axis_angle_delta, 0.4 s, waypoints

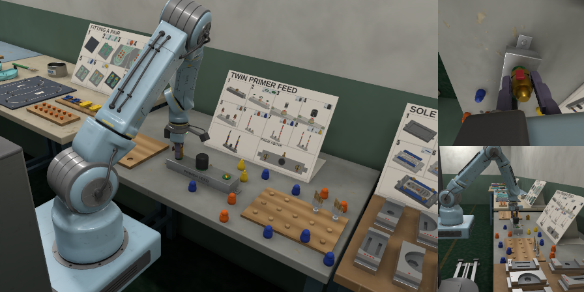R 489 86 62, 0 0 -100, 91 41 0, 30. Base. Camera -341 -562 662, 76 45 -47, 54 -84 7

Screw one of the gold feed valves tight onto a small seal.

position: -0.1 0.5 -0.1; rotation: 0.00 0.00 -1.00 17.7; gripper: 2.1
base: 0.0 0.0 0.0
